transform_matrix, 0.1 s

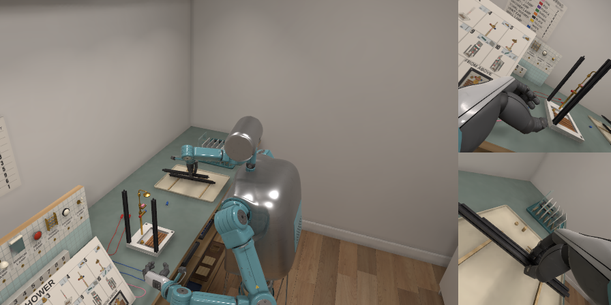R 544 -415 91, 0 0 -100, 4 -100 0, 10, tips 15 33 124, 22 58 126, 4 58 125. L 348 303 111, 36 -89 -26, -93 -38 0, 31, tips 15 -23 125, 21 -70 125, 4 -70 125. Base. Camera -190 1142 1125, 28 -85 -46, -94 -34 6
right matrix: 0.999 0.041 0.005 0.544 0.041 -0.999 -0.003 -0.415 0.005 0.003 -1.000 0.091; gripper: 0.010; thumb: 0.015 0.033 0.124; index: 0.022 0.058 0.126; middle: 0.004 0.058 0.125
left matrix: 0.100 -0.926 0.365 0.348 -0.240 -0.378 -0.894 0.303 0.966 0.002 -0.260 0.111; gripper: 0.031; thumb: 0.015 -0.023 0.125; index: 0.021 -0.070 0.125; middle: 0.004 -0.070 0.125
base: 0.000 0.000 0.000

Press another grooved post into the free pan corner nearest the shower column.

right matrix: 0.988 0.151 -0.005 0.546 0.151 -0.988 0.001 -0.405 -0.005 -0.002 -1.000 0.106; gripper: 0.000; thumb: 0.018 0.055 0.116; index: 0.020 0.043 0.120; middle: 0.004 0.052 0.123
left thumb: 0.016 -0.023 0.125; middle: 0.004 -0.069 0.125
